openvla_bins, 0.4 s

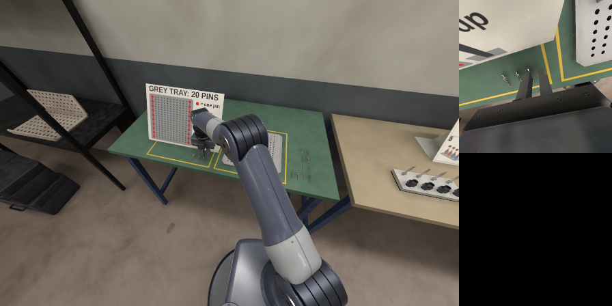R -121 7 817, -1 68 73, 97 18 -15, 16. Base. Camera 664, 0 -64 -77

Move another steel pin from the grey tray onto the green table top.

185 109 114 176 137 120 38 128 128 128
